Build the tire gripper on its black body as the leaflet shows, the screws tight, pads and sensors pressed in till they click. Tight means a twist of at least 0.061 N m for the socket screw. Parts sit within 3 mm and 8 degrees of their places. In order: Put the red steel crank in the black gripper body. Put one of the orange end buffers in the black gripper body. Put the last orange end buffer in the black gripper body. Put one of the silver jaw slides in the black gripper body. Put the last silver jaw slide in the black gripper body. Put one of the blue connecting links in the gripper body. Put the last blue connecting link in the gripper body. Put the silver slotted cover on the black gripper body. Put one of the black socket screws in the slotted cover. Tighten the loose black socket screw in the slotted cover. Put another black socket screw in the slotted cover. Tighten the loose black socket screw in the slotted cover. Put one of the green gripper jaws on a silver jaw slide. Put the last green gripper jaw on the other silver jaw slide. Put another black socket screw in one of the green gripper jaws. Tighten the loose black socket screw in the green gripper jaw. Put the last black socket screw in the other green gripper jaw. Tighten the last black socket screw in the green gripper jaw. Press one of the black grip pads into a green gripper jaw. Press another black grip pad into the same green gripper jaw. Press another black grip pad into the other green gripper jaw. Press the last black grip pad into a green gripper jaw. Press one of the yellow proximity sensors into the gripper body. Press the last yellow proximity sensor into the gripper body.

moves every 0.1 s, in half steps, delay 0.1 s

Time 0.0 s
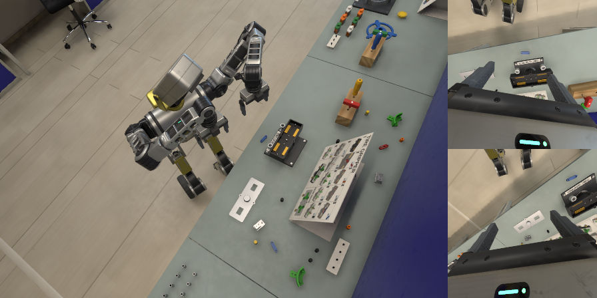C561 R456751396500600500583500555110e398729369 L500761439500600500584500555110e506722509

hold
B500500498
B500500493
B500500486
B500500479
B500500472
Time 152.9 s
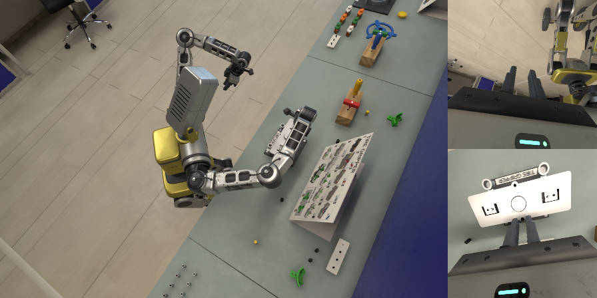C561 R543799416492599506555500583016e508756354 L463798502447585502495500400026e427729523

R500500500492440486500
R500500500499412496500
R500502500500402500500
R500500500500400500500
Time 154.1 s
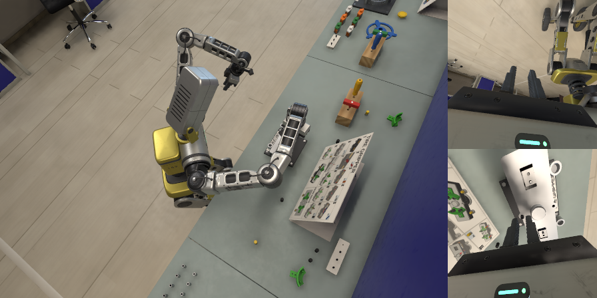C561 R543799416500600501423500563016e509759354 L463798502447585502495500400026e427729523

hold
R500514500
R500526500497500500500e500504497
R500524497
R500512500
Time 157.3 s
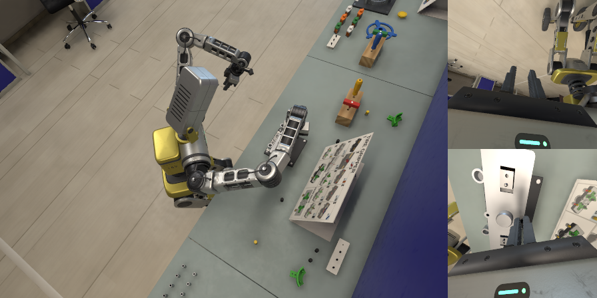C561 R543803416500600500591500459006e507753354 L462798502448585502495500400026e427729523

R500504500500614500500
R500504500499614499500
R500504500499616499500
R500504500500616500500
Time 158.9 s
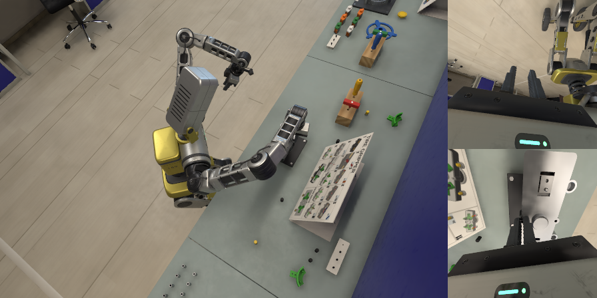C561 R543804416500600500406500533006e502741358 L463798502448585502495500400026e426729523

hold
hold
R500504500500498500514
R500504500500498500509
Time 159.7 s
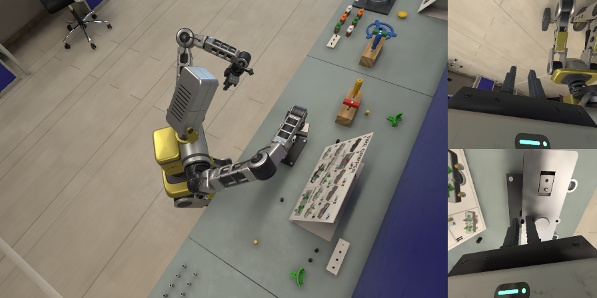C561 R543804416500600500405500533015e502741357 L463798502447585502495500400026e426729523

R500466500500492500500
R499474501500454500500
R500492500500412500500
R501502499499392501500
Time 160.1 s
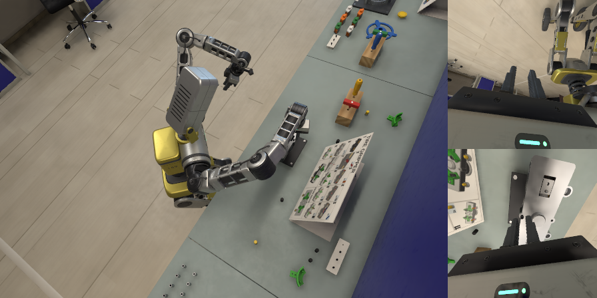C561 R543799416500600500400500500015e502741357 L463798502448585502495500400026e426729523

R500500500500388500500
R500500500500386500500
R500500500500386500500
R500502500500386500500
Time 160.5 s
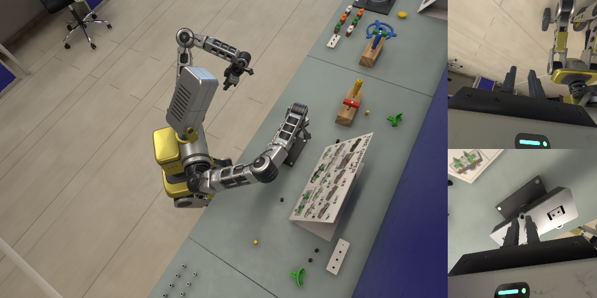C561 R543799416500600500433500426015e504745355 L463798502447585502495500400026e426729523

R500500500500386500500
R500500500500386500500e504508499
R500500500500388500500
R500502500500388500500
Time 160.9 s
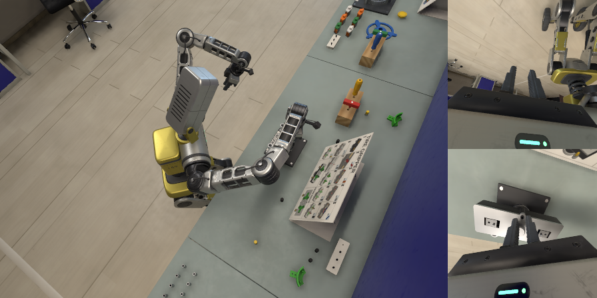C561 R543799416500600500510500400015e506748355 L463798502448585502495500400026e426729523

R500502500500386500500
R500500500500386500500
R500500500500386500500
R500500500500386500500
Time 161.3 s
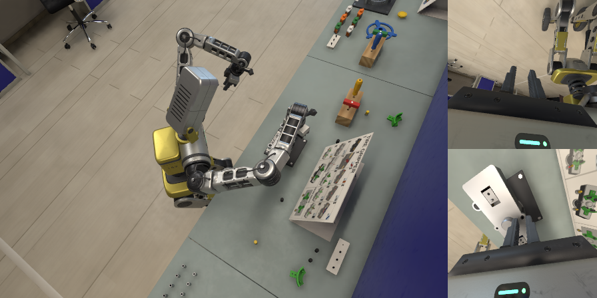C561 R543799416500600500581500441015e507751354 L463798502447585502495500400026e427729523

R500500500500388500500
R500500500500388500500
R500500500500386500500e503506500
R500500500500386500500
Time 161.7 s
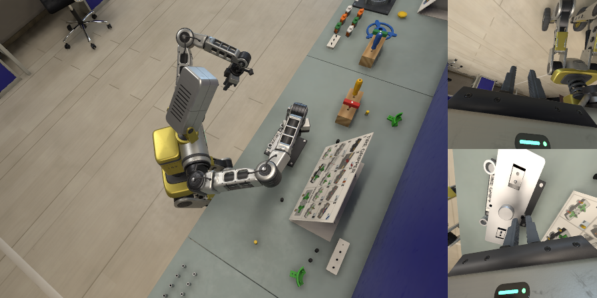C561 R543799416500600500598500520015e508754354 L463798502447585502495500400026e427729523

R500500500500386500500
R500500500500386500500
R500500500500388500500
R500500500500388500500
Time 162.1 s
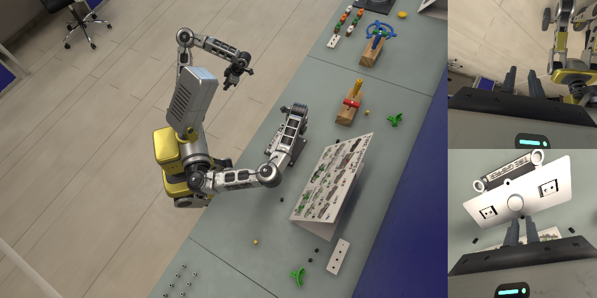C561 R543799416500600500551500586015e508756354 L463798502447585502495500400026e427729523

R500500500499386501500
R500500500499386501500
R500502500500386500500e500502500
R500500500500386500500
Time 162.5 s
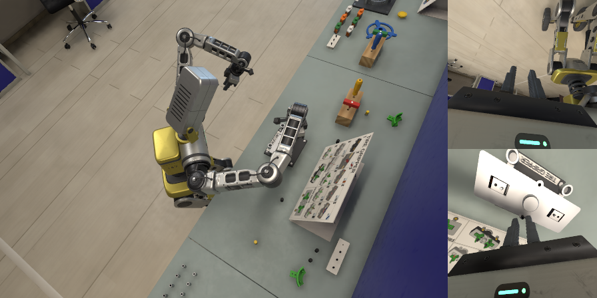C561 R543799416500600500470500595015e509758354 L463798502447585502495500400026e427729523

R500498500500394500500
R500500500500434500500
R500502500500476500500
hold
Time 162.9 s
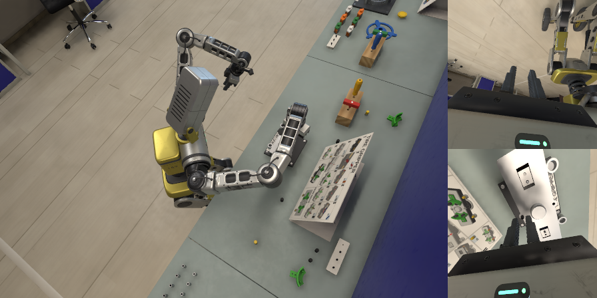C561 R543799416500600500427500569015e509759354 L463798502448585502495500400026e426729523

hold
hold
R500514500
R500526500
R501524499
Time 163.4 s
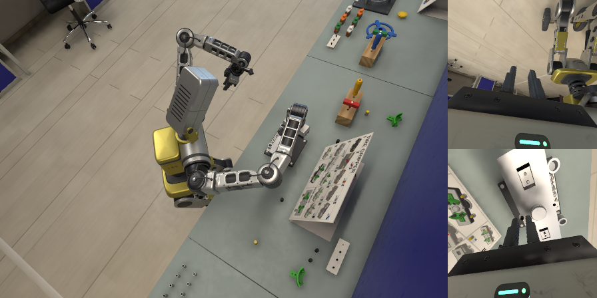C561 R543802416500600500427500569015e509760354 L463798502447585502495500400026e426729523

R501512499
R500504500
hold
R500500500500498500485
hold
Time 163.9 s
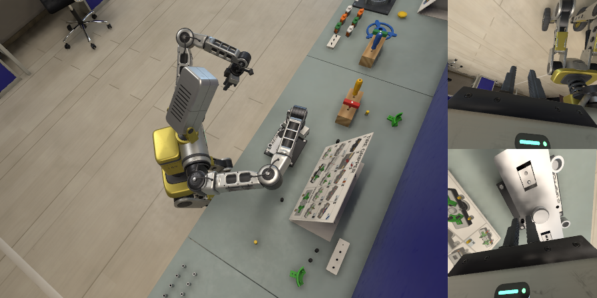C561 R543804416500600500427500569015e510761354 L463798502447585502495500400026e426729523

hold
hold
hold
hold
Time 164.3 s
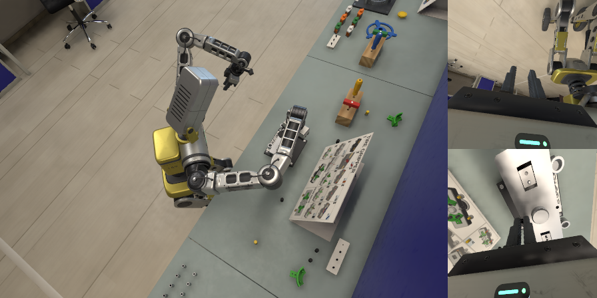C561 R543804416500600500427500568007e510761354 L463798502447585502495500400026e426729523

R500500500500548500500
R500500500501594499500
R500500500501612499500
R500500500500612500500
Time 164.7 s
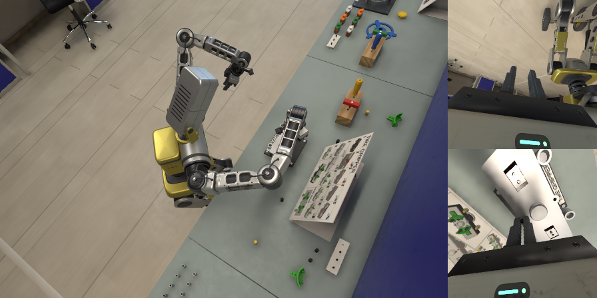C561 R543804416501600500463500593007e509760353 L463798502447585502495500400026e426729523

R500500500500612500500
R500500500500614500500e496486498
R500500500501614499500
R500500500501614499500
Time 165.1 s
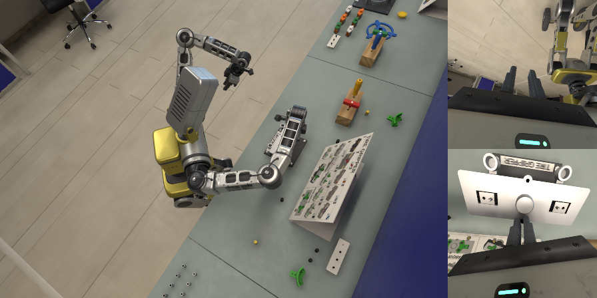C561 R543804416500600500544500590007e509758353 L463798502448585502495500400026e427729523

R500500500501612499500
R500500500500612500500
R500500500500614500500
R500500500500614500500
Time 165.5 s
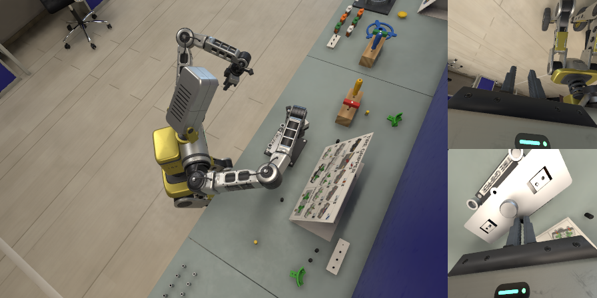C561 R543804416500600500596500528007e508756354 L463798502447585502495500400026e427729523

R500500500501612499500e496484498
R500500500501612499500
R500500500500614500500
R500500500500614500500
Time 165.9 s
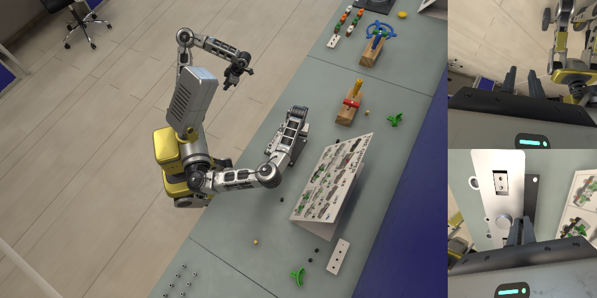C561 R543804416500600500585500448007e508754353 L463798502447585502495500400026e427729523

R500500500500614500500
R500500500500612500500
R500500500500612500500
R500500500499614499500e493482504
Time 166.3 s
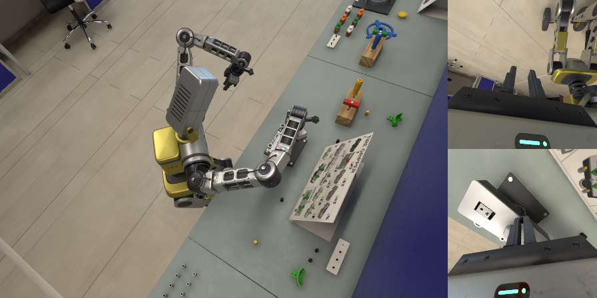C561 R543804416500600500519500402007e507752354 L463798502447585502495500400026e427729523

R500500500500614500500
R500500500500614500500
R500500500500612500500
R500500500500612500500
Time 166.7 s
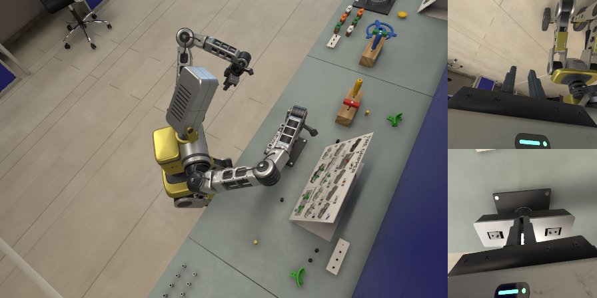C561 R543804416500600500439500421007e506748354 L463798502447585502495500400026e427729523

R500502500500614500500e491480508
R500502500500614500500
R500502500500612500500
R500502500500606500500
